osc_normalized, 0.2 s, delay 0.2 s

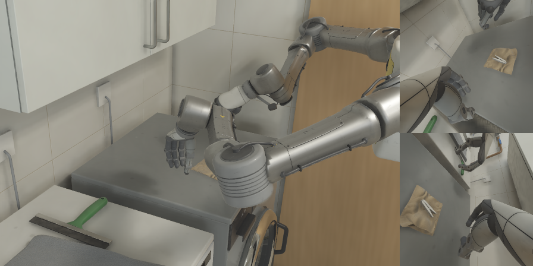R 631 -118 154, 47 -36 -81, 60 80 0, 15, tips 16 29 123, 18 73 124, 7 47 80, -11 44 71. L 630 171 119, -7 5 -100, -76 64 8, 36, tips 14 -24 134, 25 -77 135, 6 -76 136, -11 -77 132. Camera 135 1238 787, 35 -83 -43, -91 -40 4

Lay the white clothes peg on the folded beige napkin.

done
